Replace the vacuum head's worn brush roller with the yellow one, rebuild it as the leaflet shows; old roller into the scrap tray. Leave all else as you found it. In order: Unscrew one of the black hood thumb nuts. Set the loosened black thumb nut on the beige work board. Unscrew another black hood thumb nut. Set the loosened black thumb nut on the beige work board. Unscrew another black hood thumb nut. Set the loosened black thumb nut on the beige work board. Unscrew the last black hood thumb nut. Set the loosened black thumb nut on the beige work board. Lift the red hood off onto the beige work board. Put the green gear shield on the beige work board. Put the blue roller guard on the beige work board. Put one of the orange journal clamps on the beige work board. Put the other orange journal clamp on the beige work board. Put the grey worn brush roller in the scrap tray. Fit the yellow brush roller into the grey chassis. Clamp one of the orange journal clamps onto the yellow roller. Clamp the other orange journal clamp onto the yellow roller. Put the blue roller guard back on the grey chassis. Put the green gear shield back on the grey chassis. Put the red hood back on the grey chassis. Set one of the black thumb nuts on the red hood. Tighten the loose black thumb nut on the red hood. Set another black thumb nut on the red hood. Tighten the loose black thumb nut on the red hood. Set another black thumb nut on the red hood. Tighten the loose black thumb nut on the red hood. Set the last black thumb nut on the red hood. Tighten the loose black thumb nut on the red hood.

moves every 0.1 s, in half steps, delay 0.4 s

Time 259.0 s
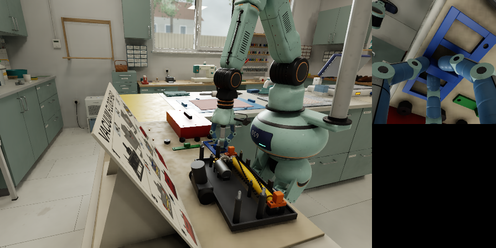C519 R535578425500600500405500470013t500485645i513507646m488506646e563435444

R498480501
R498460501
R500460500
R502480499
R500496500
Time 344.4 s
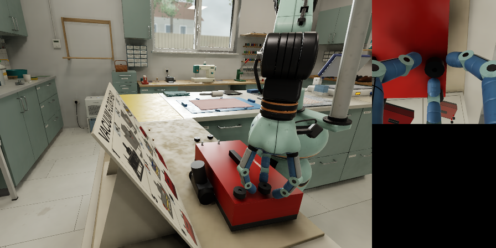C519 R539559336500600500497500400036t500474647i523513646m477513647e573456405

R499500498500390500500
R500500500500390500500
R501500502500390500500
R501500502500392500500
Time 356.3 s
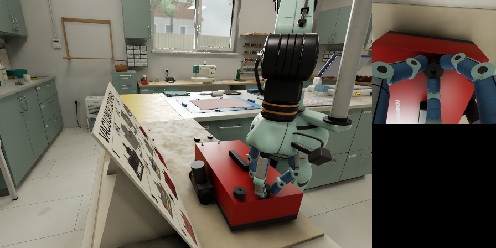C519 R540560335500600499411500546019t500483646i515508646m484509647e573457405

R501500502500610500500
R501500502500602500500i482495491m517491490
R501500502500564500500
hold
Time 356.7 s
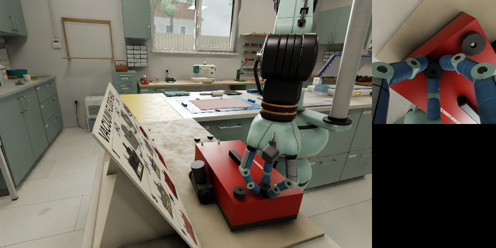C519 R539560336500600500473500596019t500483646i514508646m483508647e573457405

R502500499500504500500
hold
hold
R503498501500498500500t500509496i487496494m514493494
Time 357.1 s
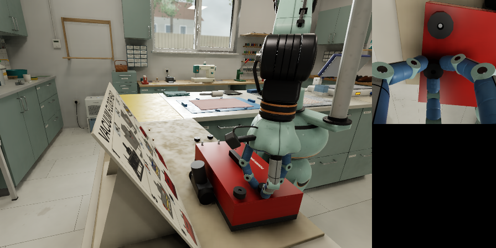C519 R539560336500600500521500598019t500483646i514508646m483509646e573457405

Rt500503499i495498498m505497498
R502500499500496500500t500499500i501501500m499501500
R502500499500488500500t500497500i502502500m497502500
R502500499500452500500t500495500i504502500m496503500
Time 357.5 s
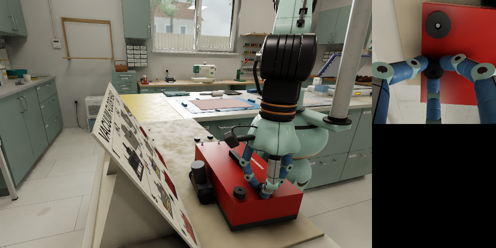C519 R539560336500600500522500598019t500483646i514508646m483509646e573457405

R502500499500416500500t500492500i507504500m494504500
R500500500500398500500t500494500m497502500
R498500501500394500500t500497500i504502500
R498500501500394500500
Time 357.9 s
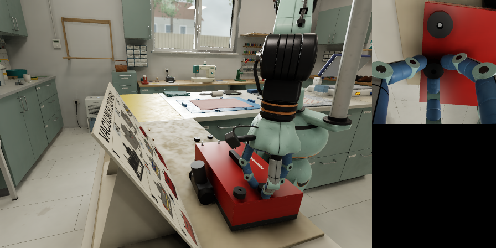C519 R540560336500600500506500600026t500479646i517510647m481510647e573457405

R500500500500394500500
R502500499500394500500
R500500500500394500500
R500500500500394500500
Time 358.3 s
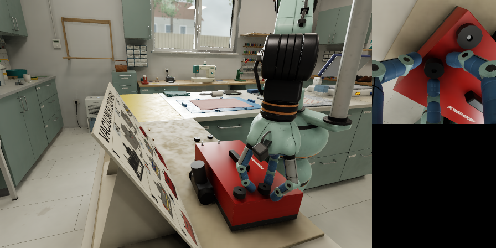C519 R540560336500600500435500576037t500474647i523513647m477513647e573457405

R498500501500396500500
R500500500500396500500
R500500500500394500500
R499500498500394500500
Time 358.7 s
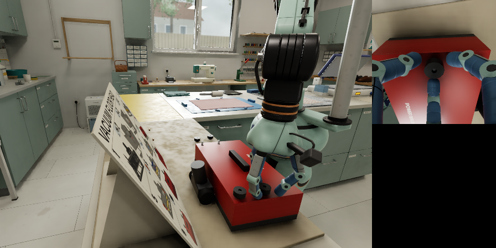C519 R540560336500600500400500506037t500474647i523513647m477513647e573457405

R499500498500394500500
R500500500500394500500
R500498500500392500500
R500498500500394500500
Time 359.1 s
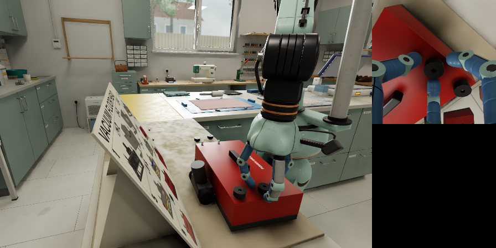C519 R540560336500600500419500441037t500474647i523513647m477513647e573457405

R500500500500400500500
R500500500500440500500
R500500500500478500500
hold
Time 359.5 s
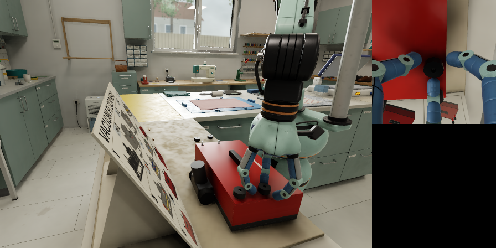C519 R540560335500600500486500401037t500474647i523513647m477513647e573457405

hold
Rt500505500i495497500m505498500
hold
Rt500505500i495497500m505497500
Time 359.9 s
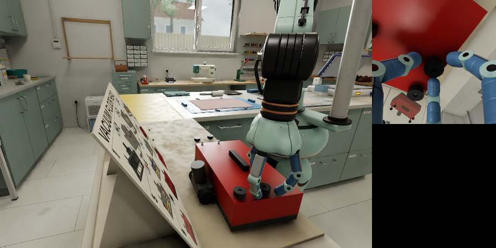C519 R540560335500600500522500403037t500474647i523513647m477513647e573457405

Rt500505500i495497500m505497500
Rt500505500i495497500m505497500
Rt500505500i495497500m505497500
Rt500502499i496498498m504498498
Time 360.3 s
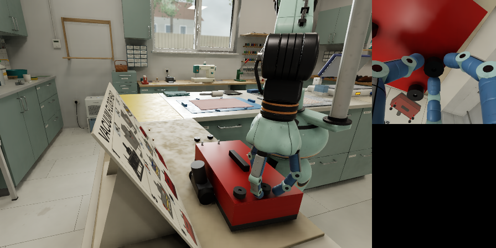C519 R540560335500600500522500402026t500479647i518510647m482510647e573457405

Rt500504497i494497496m506497496
R500502500500508500500
R500500500500546500500t500504498
R500498500500586500500m505497498
R500498500500606500500
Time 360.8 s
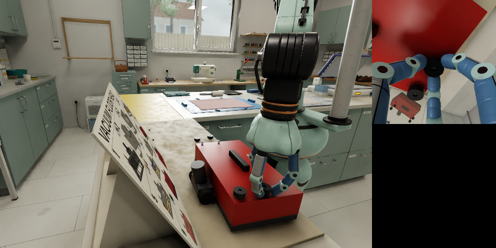C519 R540560335500600500522500402021t500481647i516509647m484509647e573457405

R500500500500608500500
R500500500500610500500
R500500500500610500500
R502500499500610500500
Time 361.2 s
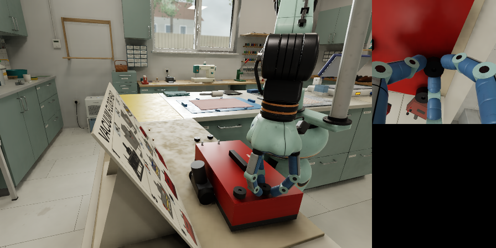C519 R539560336500600500469500405021t500481646i516509647m484509647e573457405

R502500499500612500500
R500500500500612500500
R500500500500610500500
R500500500498608501500
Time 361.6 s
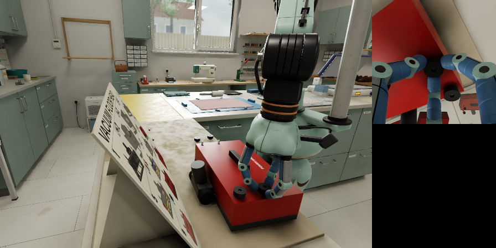C519 R539560336500600500410500457021t500481646i516509646m484509647e573457405

R500500500498610501500
R499500498500610500500i495498498m505495497
R499500498500610500500
R499500498500612500500
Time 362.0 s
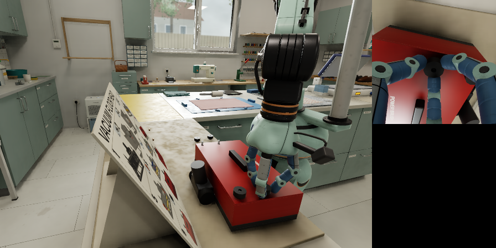C519 R540560336500600500407500537021t500481646i516509646m484509647e573457405

R500500500500604500500
R500500500500564500500
Ri493502498m503492497
hold
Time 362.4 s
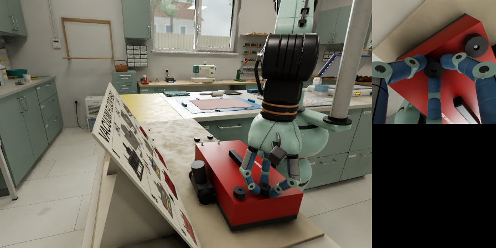C519 R540560336500600500465500594021t500481646i517507646m485510647e573457405

hold
R500500500500528500500
R500500500500550500500i496498499
R500500500500538500500
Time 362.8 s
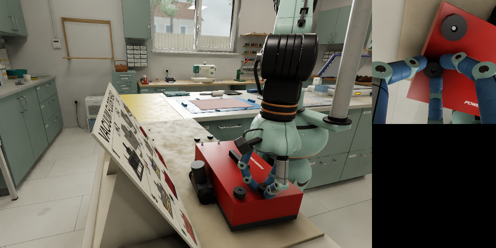C519 R540560336500600500492500600021t500481646i515509646m486511646e573457405

hold
R499500498
hold
Rt500503499i497499499m502495499
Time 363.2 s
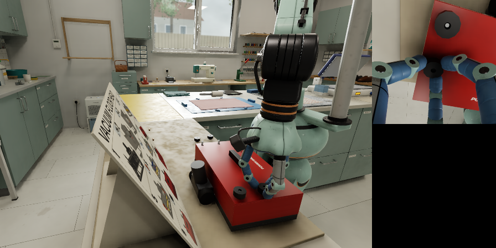C519 R540560336500600500514500599021t500481646i515509646m486511646e573457405

Rt500501500i499500500m501498500
Rt500499500i501501500m499500500
R499502498500498500500t500497500i503502500m497501500
R499502498500488500500t500495500i505502500m495502500
R500500500500454500500t500494500i506503500m493501500
R501500502500418500500t500496500m494500500
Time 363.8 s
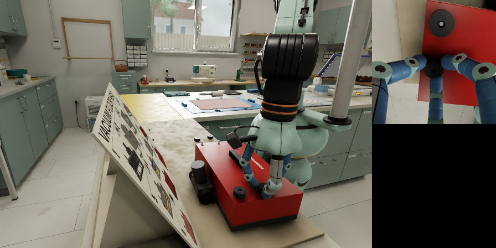C519 R540560336500600500516500599023t500480647i516510647m486513647e573457405

R501500502500402500500
R500500500500404500500
R500500500500440500500
R500500500500478500500
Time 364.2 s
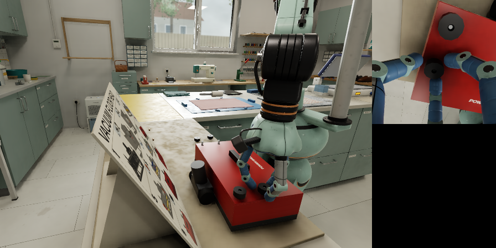C519 R540560336500600500473500596036t500474647i522513647m478514647e573457405

hold
hold
Rt500505500i495497500m505497500
hold
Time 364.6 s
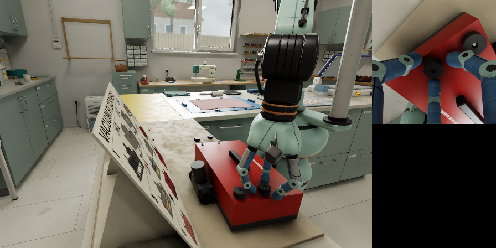C519 R540560336500600500440500580037t500474647i522513647m477514647e573457405

Rt500505500i495497500m505497500
Rt500505500i495497500m505497500
Rt500505500i495497500m505497500
Rt500503500i495497500m502498500
Rt500503499i496498498m504497498
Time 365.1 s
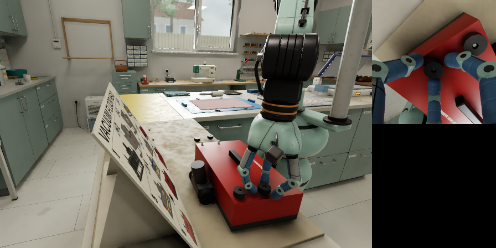C519 R540560336500600500441500580028t500478647i519511647m481511647e573457405

Rt500504497i494496496m506496496
R500502500500506500500t500504498i495497497m506497497
R500500500500542500500m505497497
R500500500500574500500
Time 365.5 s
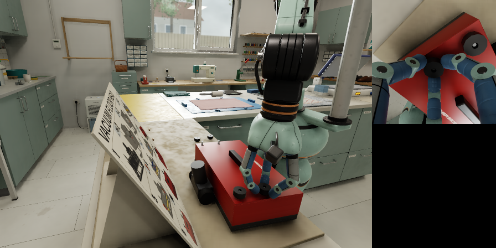C519 R540560336500600500441500580022t500481647i516509648m484510647e573457405

R499500498500558500500m503496498
Ri493500498
hold
Ri494502498m503494498
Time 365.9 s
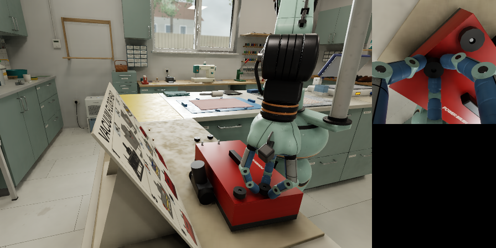C519 R540560336500600500471500596021t500481647i517507647m485511646e573457405

Rt500502499i495501499m502495499
Rt500501500i498500500m501498500
Rt500499500i501500500m499501500
Rt500497500i503501500m498502500
Rt500495500i504503500m496503500
Rt500491500i509507499m492503500
R500498500t500494500i506506500m494502500
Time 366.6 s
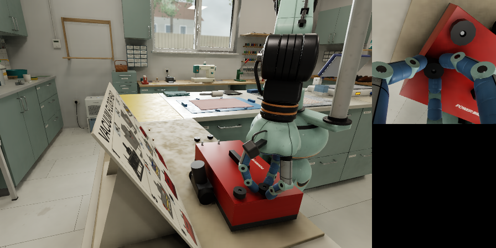C519 R540560336500600500475500597022t500481647i517506647m484511647e573457405

Ri503504500
hold
Ri500501500
hold
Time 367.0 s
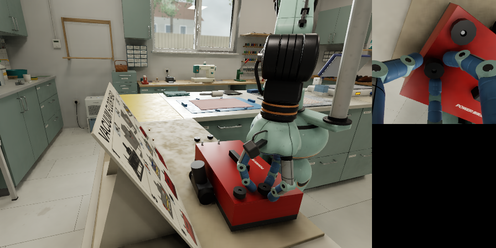C519 R540560336500600500475500597038t500473647i524512647m477514647e573457405

hold
R500496500
R500478500
R499458507500498500500
R488450547500480500500
R477454591500462500500
R473468617500454500500
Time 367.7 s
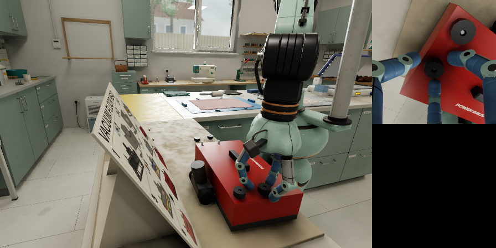C519 R540559336500600500475500597040t500472647i524514647m476515647e573456405

R475484622500454500500
R474496625502452499500
R471504624502452499500
R471508624502454499500
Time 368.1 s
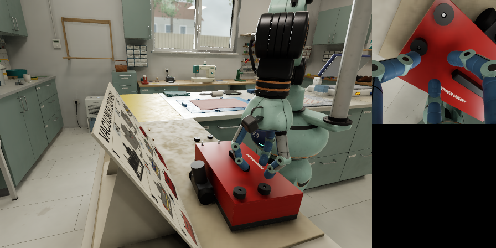C519 R536549352500600499454500589040t500472647i524514647m476515647e574444418

R469512625502452499500
R469520623503452501500
R467526619503454501500
R467532619502452499500
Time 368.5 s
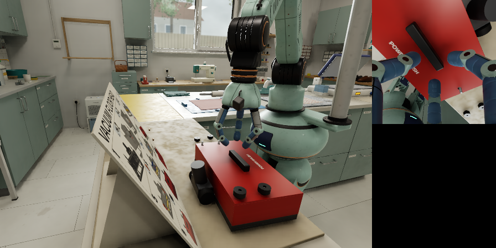C519 R530549378500600499426501567040t500472647i524514647m476515647e574434433

R469534614502454499500
R472536615503452501500
R473540617501452502500
R472546611501454502500
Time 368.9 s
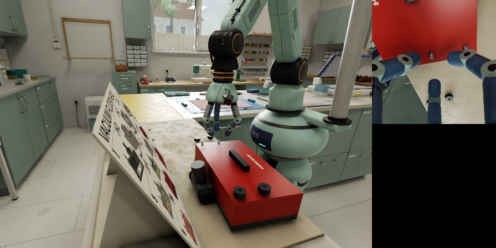C519 R524553402500600499409500541040t500472647i524514647m476515647e571431444

R471550609503452501500
R478540579503452501500
R487526549502456499500
R492516527502472499500
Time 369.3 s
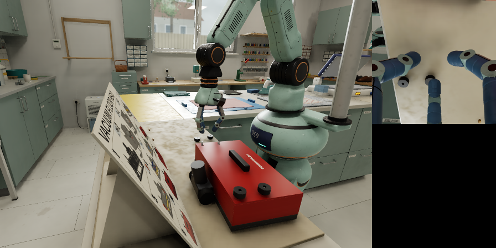C519 R517563430500600499400500503040t500472647i524514647m476515647e565432452

R495508513
R498504505501498502500
hold
hold
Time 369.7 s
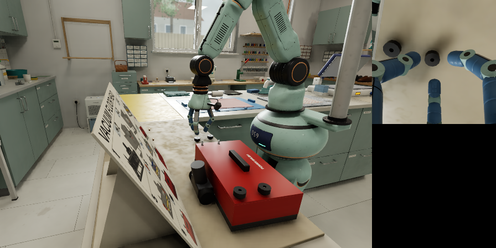C519 R513570442501600500404501473040t500472647i524514647m476515647e559434456

hold
R498514496
R496530495
R496536495
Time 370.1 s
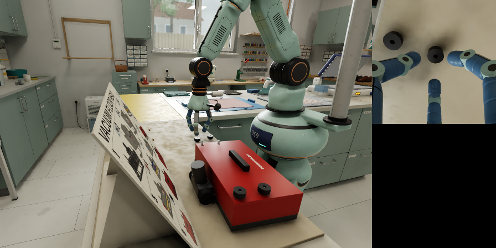C519 R513570443500600500404500472040t500472647i524514647m476515647e559435456

R498532496
R502524499
R500516500
R500508500
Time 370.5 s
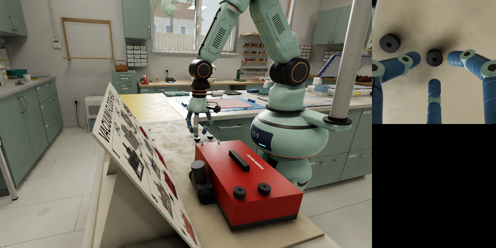C519 R512575442500600500404500472040t500472647i524514647m476515647e555438455

hold
R500500500
hold
Rt500506500i495497500m505496500
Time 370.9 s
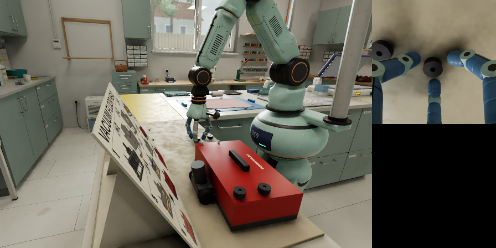C519 R512579442500600500404500472040t500472647i524514647m476515647e552440454

hold
Rt500506500i495497500m505497500
Rt500506500i494497500m505497500
Rt500505500i495497500m505497500
Rt500506500i494497500m505497500
Rt500503499i496498498m504498498
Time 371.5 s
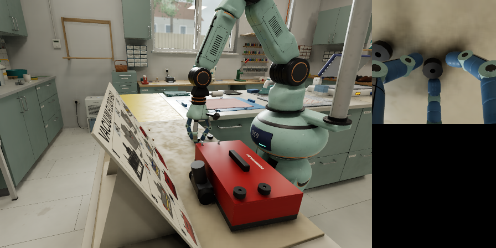C519 R512579442500600500404500472030t500478647i521511647m480512647e552440454

Rt500507496i490495494m510494494
R500500500t500512494i484491491m516491491
R500496500t500513493i483490490m517490490
R500488500
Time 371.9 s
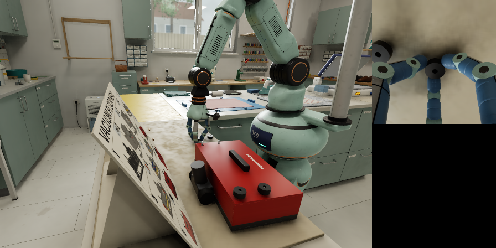C519 R512579442500600500404500472022t500482648i517509648m483510648e553440454

R500470500m516491491
R501456502
R501466502
hold
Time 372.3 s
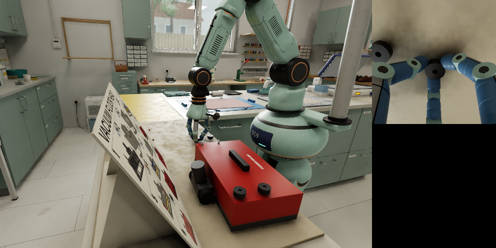C519 R512578442500600500404500472019t500484646i516509647m485509646e553439454

hold
hold
R499488478500460500500
R500476456500418500500
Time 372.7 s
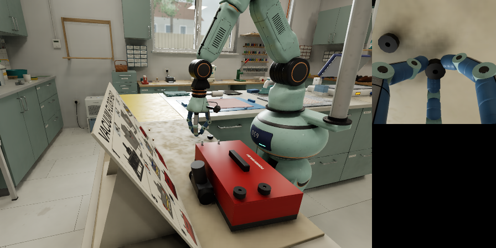C519 R513571442500600500404500472019t500484646i516509647m485509646e558435455

R498468446500404500500
R498466446500400500500
R496466447500400500500m517492491
R499468448500402500500
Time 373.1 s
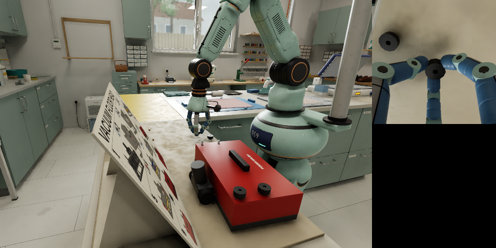C519 R512569438500600500416500446019t500484646i516509647m484508646e559435454

R500468450499404498500
R500466450499400498500
R498466451500402500500
R500466450500402500500
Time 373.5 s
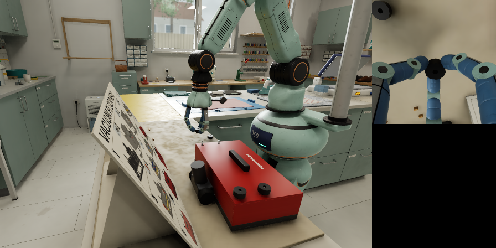C519 R512562426500600500474500403019t500484646i516509647m485509646e563433450

R501468452500402500500
R501468452498402501500
R501470452499402498500
R500472450499402498500
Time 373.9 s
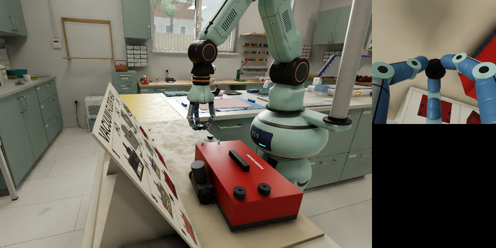C519 R512554416500600501547500411019t500484646i516509647m485509646e567432447

R498474446500402500500
R500478445500402500500
R501492447500400500500
R499508452498406501500
